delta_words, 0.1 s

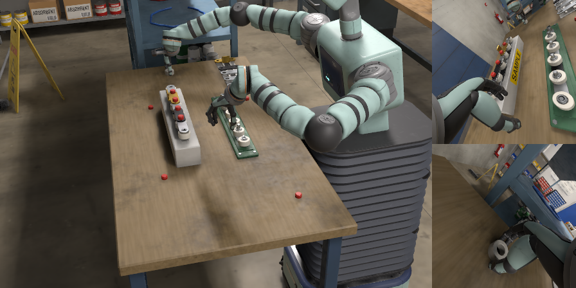R -237 919 2064, 0 100 0, -21 0 98, 40, tips 13 13 105, 20 66 106, 5 65 105. L -12 804 1393, 0 100 0, 84 0 -55, 50, tips 13 -8 105, 20 -70 105, 5 -70 105. Base. Camera 936, -2 53 85, 100 4 0

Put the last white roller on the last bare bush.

R right 0 close 8t500504500i500495500m500495500 L right 0 open 1t500501500i500500500m500500500 B500500500
